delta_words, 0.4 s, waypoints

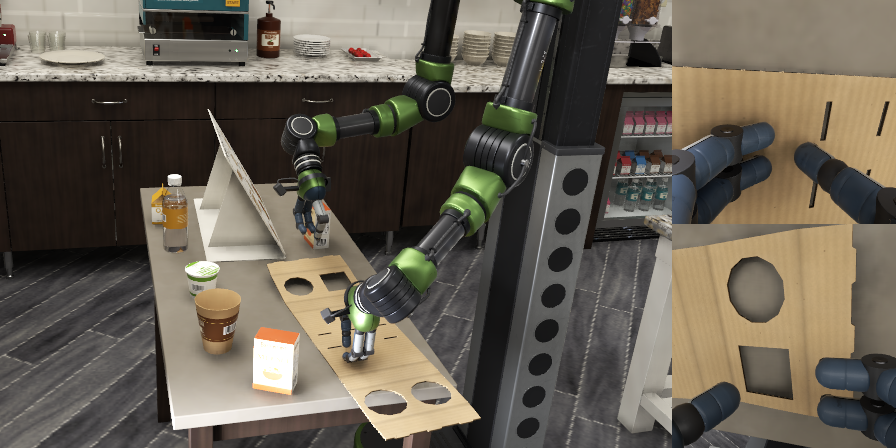R -9 702 1611, 8 98 -18, -38 19 90, 41, tips 0 -33 130, 12 25 128, -12 25 128. L 77 788 1290, -14 94 31, -37 -34 87, 12, tips 0 15 145, 12 -14 147, -12 -14 146. Base. Camera 811, 2 38 92, 100 -6 0

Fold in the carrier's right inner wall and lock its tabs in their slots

R left 15 down 80 away 30 tipnear 1 tipright 1 open 6t500500500i500506502m500506502 L right 2 down 11 away 2 tipaway 0 open 26t500500500i500475505m500474506 B500500500
